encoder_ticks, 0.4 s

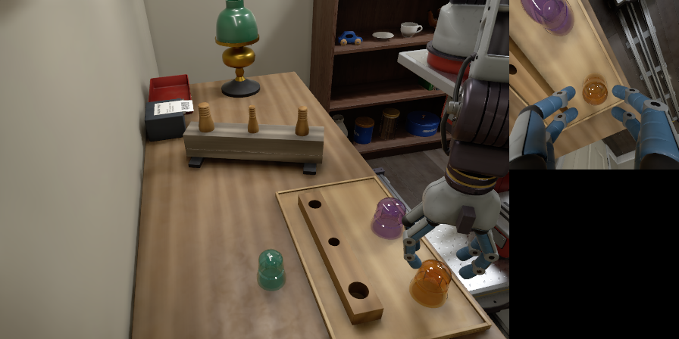R joints -54 49 100 0 30 -96, 550 461 100, 0 0 -100, -87 50 0, 53, tips 18 -35 147, 18 35 147, -18 35 146, -18 -34 146. Torso joints 530. Base. Camera 896 782 566, -15 -79 -59, -98 21 -5
1438,2610,3189,2047,2393,952,53,18,-35,147,18,35,147,-18,35,146,-18,-34,146,530,0,0,2048

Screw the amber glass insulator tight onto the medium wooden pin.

1436,2657,3177,2046,2359,954,38,18,-25,147,18,25,147,-18,26,147,-18,-26,146,530,0,0,2048
